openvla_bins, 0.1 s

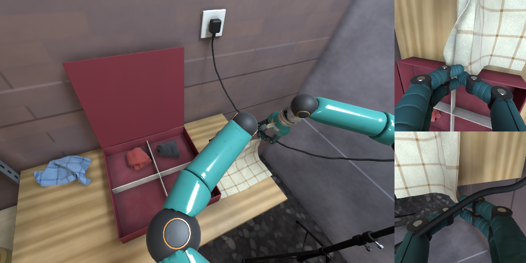R 267 16 780, -21 40 89, -38 -87 30, 0, tips 0 -6 144, 12 7 146, -12 6 146. L 69 80 705, -21 40 89, 38 87 -30, 0, tips 0 4 143, 12 -3 145, -12 -5 145. Base. Camera 1447, 8 -65 -75

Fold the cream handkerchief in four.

127 129 132 128 128 128 0 128 128 128 128 128 128 128 128 128 127 129 132 128 128 128 0 128 128 128 128 128 128 128 128 128 128 128 128
